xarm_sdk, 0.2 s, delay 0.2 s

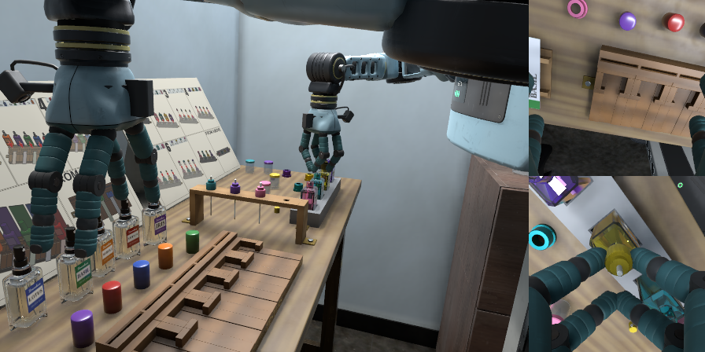R 328 -283 86, 0 0 -100, -65 76 0, 13, tips 19 -13 131, 19 16 131, -19 5 130, -19 -6 130. L 538 284 165, 0 0 -100, 0 -100 0, 112, tips 19 66 131, 19 -66 131, -19 -66 131, -19 66 131. Base. Camera 349 613 301, 11 -96 -27, -99 -13 4
right.set_servo_cartesian([328.0, -282.9, 86.2, -180.0, 0.0, -139.5])
right.set_gripper_position(96)
right.move_thumb(19.0, -13.1, 130.7)
right.move_index(18.6, 15.7, 130.7)
right.move_middle(-18.6, 5.2, 130.0)
right.move_ring(-18.6, -5.6, 129.9)
left.set_servo_cartesian([538.3, 284.0, 164.9, -179.9, 0.1, 0.0])
left.set_gripper_position(850)
left.move_thumb(18.6, 66.1, 131.0)
left.move_index(18.6, -66.1, 131.0)
left.move_middle(-18.6, -66.1, 131.0)
left.move_ring(-18.6, 66.1, 131.0)
base.move(0.0, 0.0, 0.0)

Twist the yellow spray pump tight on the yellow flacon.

right.set_servo_cartesian([332.2, -290.8, 85.5, -180.0, -0.1, -166.9])
right.set_gripper_position(0)
right.move_thumb(19.0, -1.0, 125.9)
right.move_index(18.6, -4.2, 121.8)
right.move_middle(-18.6, -10.9, 121.5)
right.move_ring(-18.6, 10.5, 121.4)
left.set_servo_cartesian([538.5, 283.9, 164.8, -180.0, 0.1, 0.0])
base.move(0.0, 0.1, 0.0)
